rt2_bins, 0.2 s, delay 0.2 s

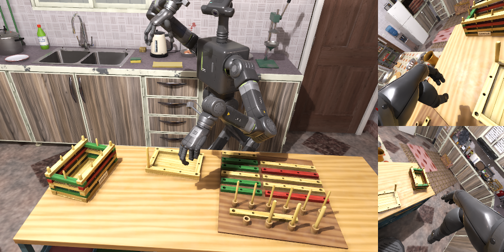R 366 49 503, 0 0 -100, 100 0 0, 96, tips 15 -12 123, 21 106 124, 4 106 125, -13 107 122, -28 104 102. L 444 500 172, 2 0 -100, -94 -33 -2, 29, tips 15 -25 124, 24 -69 126, 6 -69 125, -10 -40 66, -21 -39 59. Base. Camera 804 1170 806, -39 -74 -54, -89 46 2

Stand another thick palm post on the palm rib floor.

0 128 128 128 128 128 128 0 128 128 128 128 128 128 128 128 128 128 128 128 128 128 128 104 167 128 126 128 150 177 128 128 128 128 128 128 128 128 128 128 128 128 128 128 128 128 128 128
